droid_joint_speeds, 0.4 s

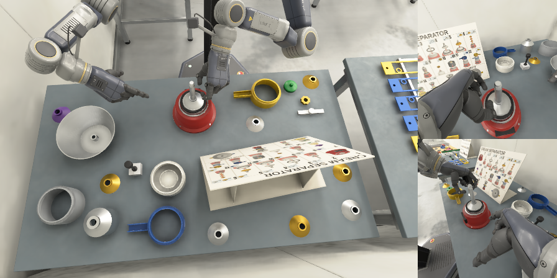R joints 28 68 -37 43 83 -108 -33, 546 -200 172, -53 27 -80, 54 84 -8, 72, tips 15 -12 123, 15 106 124, 6 43 74, -10 40 66, -21 39 59. L joints 23 53 -68 107 18 -91 91, 524 17 164, 20 -43 -88, -92 -40 -1, 16, tips 18 -24 107, 18 -66 108, 6 -44 68, -10 -41 61, -21 -40 54. Torso joints 535. Base. Camera 900 96 791, -33 -4 -94, -17 98 2

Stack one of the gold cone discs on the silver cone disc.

[0.00, 0.00, 0.00, 0.00, 0.00, 0.00, 0.00, 0.25, 0.000, 0.000, 0.000, 0.000, 0.000, 0.000, 0.000, 0.000, 0.000, 0.000, 0.000, 0.000, 0.000, 0.000, 0.000, 0.47, 0.04, 0.23, 0.36, 0.21, -0.28, -0.13, 0.66, -0.003, 0.011, 0.003, -0.004, -0.020, 0.002, 0.000, 0.000, 0.008, 0.000, 0.002, 0.009, -0.001, 0.003, 0.008, 0.001, 0.000, 0.000, 0.000]
